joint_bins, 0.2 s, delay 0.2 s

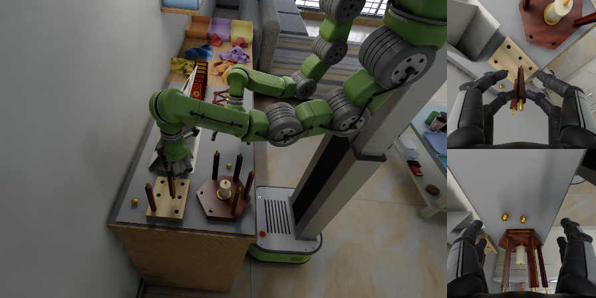R joints -18 -10 19 100 161 123 -16, 406 14 926, 2 43 -90, -100 4 0, 126, tips 19 -74 147, 18 74 147, -18 74 147, -18 -74 147. L joints 8 16 47 46 127 139 70, 592 268 1021, 1 0 -100, -66 75 0, 47, tips 18 31 147, 18 -31 146, -18 -13 142, -18 13 142. Torso joints 828. Base. Camera 475 736 1645, -4 -68 -74, -100 -3 8

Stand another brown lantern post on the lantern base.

128 128 128 128 128 128 128 255 128 128 128 128 128 128 128 128 128 128 128 128 130 115 142 129 125 130 97 94 128 128 128 128 128 128 128 128 128 128 128 128 128 128 128 128
